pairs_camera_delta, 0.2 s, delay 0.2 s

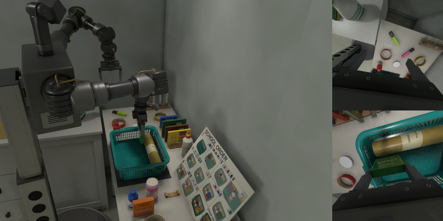R -139 100 1472, -4 86 51, 28 50 -82, 86. L -349 -195 1680, -4 86 51, 94 -14 31, 110. Base. Camera 1820, 4 -86 -51

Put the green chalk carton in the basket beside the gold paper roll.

R: position x=-2 y=+26 z=+17 grip=-10 | L: position x=+0 y=+0 z=+0 | base forward=+0 left=+0 turn_left=+0.0
